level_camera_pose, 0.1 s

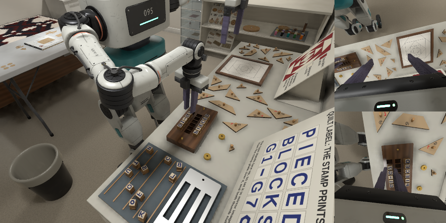R 74 528 599, 0 100 0, 70 0 -71, 24. L 286 350 904, 0 100 0, 63 0 77, 128. Base. Camera 1387, -3 67 74, 100 4 0
R519632400500600500570500429024 L571587476500600500563500577128 B500500500

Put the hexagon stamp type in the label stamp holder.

R518632398500600500557500418024
